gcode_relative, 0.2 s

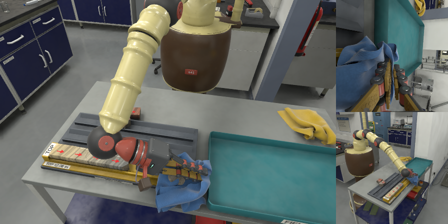R 778 62 67, -13 88 -46, -7 45 89, 3. Base. Camera 1110 5 583, -74 -9 -67, -15 99 3

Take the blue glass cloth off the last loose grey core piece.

G91 G1 X-0.4 Y2.2 Z-1.1 A0.0 B0.0 C0.0 S0.0
